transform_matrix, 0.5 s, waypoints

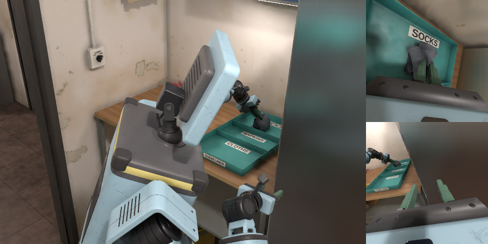R 406 31 185, 64 72 -27, 74 -67 0, 50. L 542 758 67, 67 -4 -74, 57 -62 54, 8. Base. Camera 77 -955 969, 4 88 -47, 100 -5 0
right matrix: 0.177 0.745 0.643 0.406 0.198 -0.667 0.718 0.031 0.964 0.001 -0.266 0.185; gripper: 0.050
left matrix: 0.479 0.570 0.668 0.542 0.787 -0.616 -0.038 0.758 0.390 0.543 -0.743 0.067; gripper: 0.008
base: 0.000 0.000 0.000

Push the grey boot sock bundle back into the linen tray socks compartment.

right matrix: 0.183 0.743 0.644 0.406 0.203 -0.670 0.714 0.032 0.962 0.000 -0.274 0.185
left matrix: 0.502 0.568 0.652 0.523 0.790 -0.608 -0.077 0.778 0.353 0.554 -0.754 0.058; gripper: 0.007
